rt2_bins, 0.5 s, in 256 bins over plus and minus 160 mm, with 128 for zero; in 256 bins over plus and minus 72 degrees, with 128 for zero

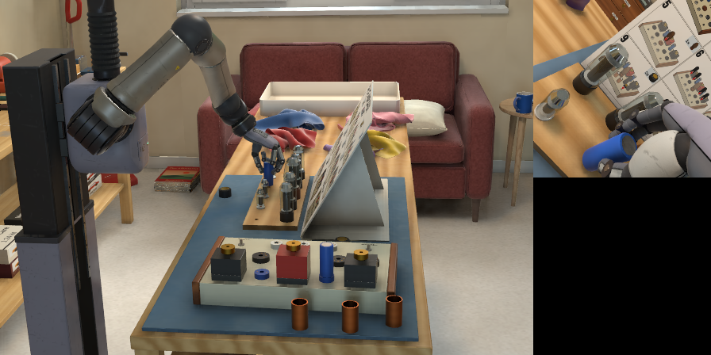R 394 157 68, 0 0 -100, 100 1 0, 18, tips 13 26 103, 20 57 105, 5 56 104, -8 34 51. Base. Camera 669 -1846 718, -13 94 -31, 99 13 -3

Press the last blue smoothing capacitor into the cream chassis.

0 128 128 142 128 128 128 247 128 128 128 128 127 127 128 128 128 128 128 127 128 128 128
